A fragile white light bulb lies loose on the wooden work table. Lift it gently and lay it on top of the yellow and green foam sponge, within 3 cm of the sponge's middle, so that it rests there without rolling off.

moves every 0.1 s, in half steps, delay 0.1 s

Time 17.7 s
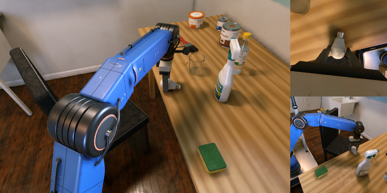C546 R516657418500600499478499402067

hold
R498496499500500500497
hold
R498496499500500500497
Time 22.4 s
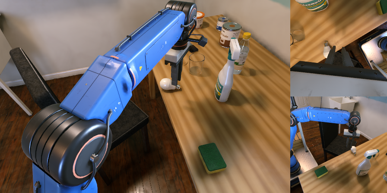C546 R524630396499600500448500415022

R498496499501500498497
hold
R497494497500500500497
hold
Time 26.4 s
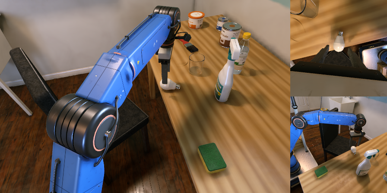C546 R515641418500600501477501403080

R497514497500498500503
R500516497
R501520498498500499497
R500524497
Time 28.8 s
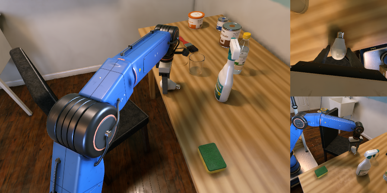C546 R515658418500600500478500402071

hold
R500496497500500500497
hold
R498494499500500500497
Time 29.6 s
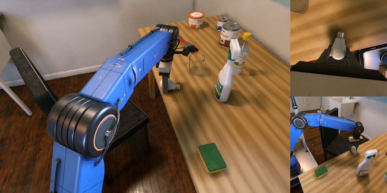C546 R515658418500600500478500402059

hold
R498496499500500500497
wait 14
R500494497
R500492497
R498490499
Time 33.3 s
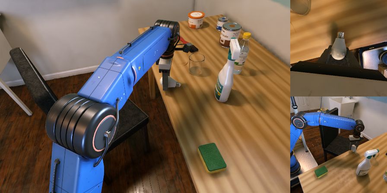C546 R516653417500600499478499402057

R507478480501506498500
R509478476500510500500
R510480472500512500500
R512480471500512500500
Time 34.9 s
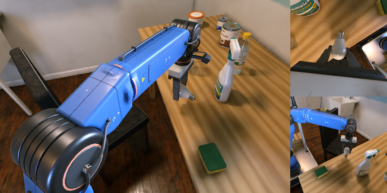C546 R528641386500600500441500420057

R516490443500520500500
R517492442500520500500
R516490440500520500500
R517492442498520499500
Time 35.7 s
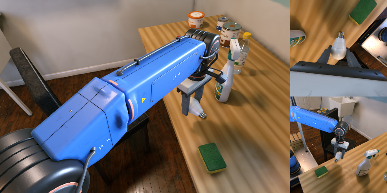C546 R535640364500600500421500438057

R516496443498520499500
R514498446500520500500
R512498448500518500500
R511500449498518499500
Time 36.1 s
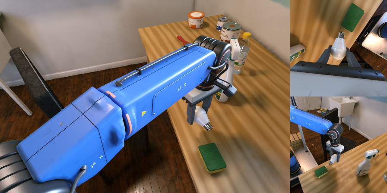C546 R539640351500600500412500452057

R511500452498518499500
R510498454498516499500
R509498455500514500500
R507500457500514500500
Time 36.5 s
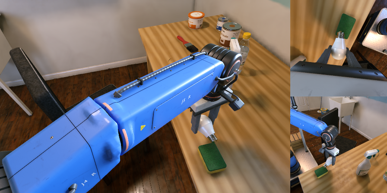C546 R542641341500600500407500463057

R508500460500514500500
R505498463498514499500
R507500467498512499500
R506500471498510499500
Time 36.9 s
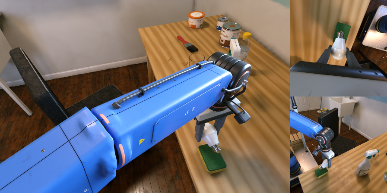C546 R543641334500600500404500472057

R505502475500510500500
R504502477500508500500
R503500481500506500500
R502498486498504499500
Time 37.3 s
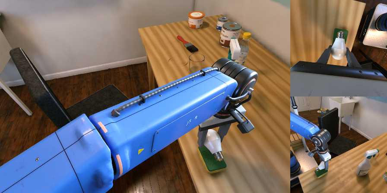C546 R545642328500600500402500478057

R499496489498504499500
hold
R498496496
hold
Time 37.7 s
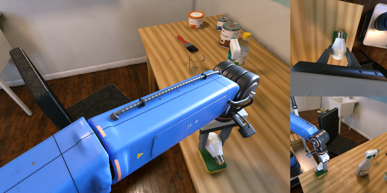C546 R545643326500600499402500481057

hold
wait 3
R499498502
hold
R497496500503500500500
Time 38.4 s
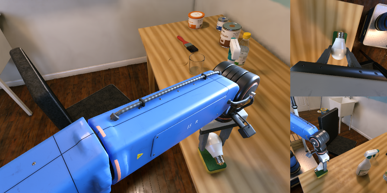C546 R545643326500600499402500481057

hold
hold
hold
R498500499
R498502499
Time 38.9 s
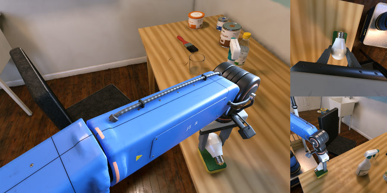C546 R545643326500600500402501481057

R500504500
R500504500
R500506500
R498506499
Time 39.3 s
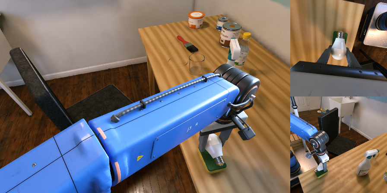C546 R545644326500600500402500481057

R500506500
R500506500
R500506500
R498504499
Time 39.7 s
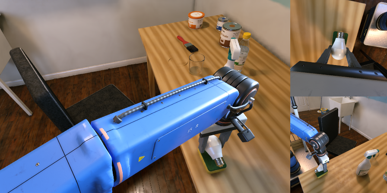C546 R545647326500600500402500481057

R498504499
R497504500
R497504500
R497502500
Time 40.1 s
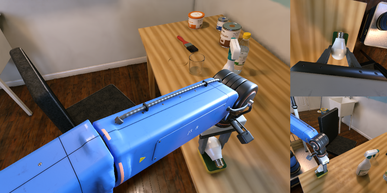C546 R545648326500600500402500481057

R500502500
R500502500
hold
R498500499
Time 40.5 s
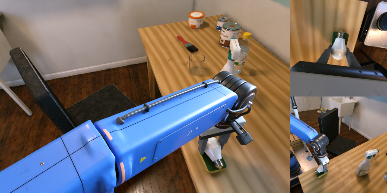C546 R545650326500600500402500481057

hold
R500500500
hold
hold
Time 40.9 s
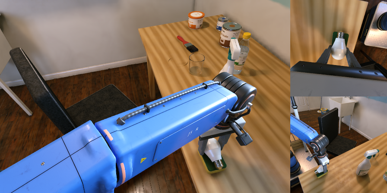C546 R545650326500600500402501481057

R497498500
R497500500
hold
R498500499
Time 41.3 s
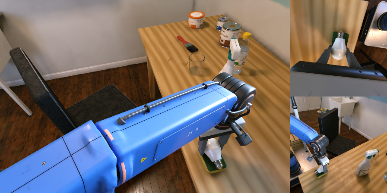C546 R545651326500600500402501481057

hold
R498496499
hold
hold
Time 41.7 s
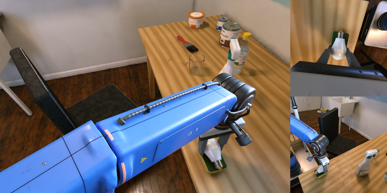C546 R545651326500600500402501481057

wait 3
R499498502500500500504
hold
R498496499
R498496499
R498496499500500500505
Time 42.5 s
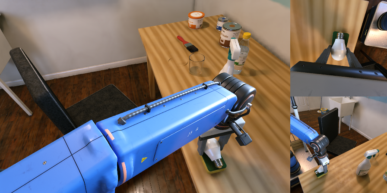C546 R545651326500600500402500481061

hold
R497496500498500499505
hold
R500496500500500500500
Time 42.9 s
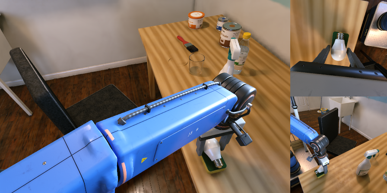C546 R545651326500600500402500481071

hold
hold
R497496500
hold
hold
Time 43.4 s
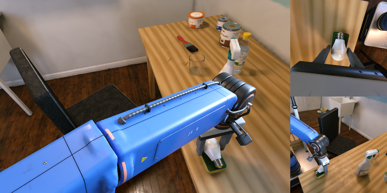C546 R545651326500600500402500481071

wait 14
R498494499500500500505
R498490499
R497484500
R497478500500500500504
R498474499
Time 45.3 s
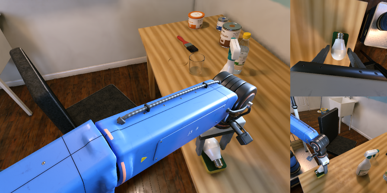C546 R545649326500600500402500481080

R500472500500500500506
R500468500
R499462502500500500507
R498458499
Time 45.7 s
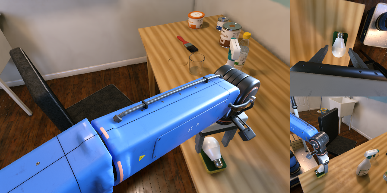C546 R546643326500600500402500481094

R498456499500500500506
R498456499
R498456499500500500507
R500454500
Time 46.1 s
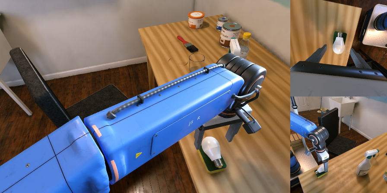C546 R545636326500600500402500481099

R502454501500500500507
R499456502
R497458500500500500506
R496460499
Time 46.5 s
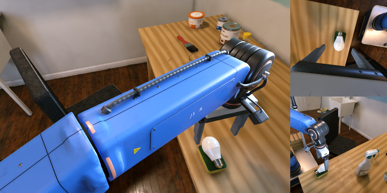C546 R546626326500600500402500481120

R496462499498500499504
R496466499
R497468500500500500503
R500474500
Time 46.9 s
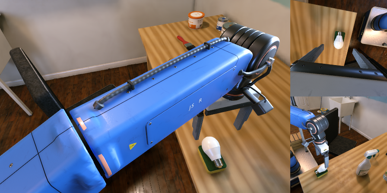C546 R545619326501600500402500481126

R500478500
R497484500
R497488500
hold
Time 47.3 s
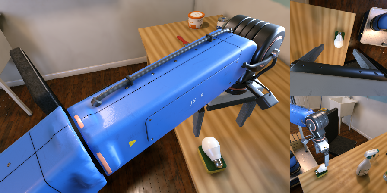C546 R545616326500600500402500481126

R500494500
hold
hold
hold
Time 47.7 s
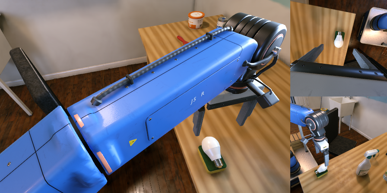C546 R545615326500600500402500481126

hold
hold
hold
hold
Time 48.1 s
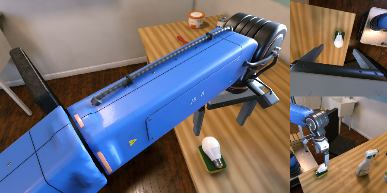C546 R545615326500600500402500481126

hold
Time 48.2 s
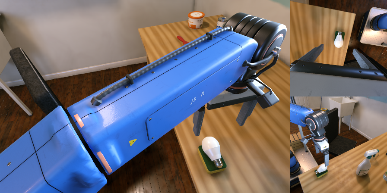C546 R545615326500600500402500481126

hold
hold
hold
hold
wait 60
done
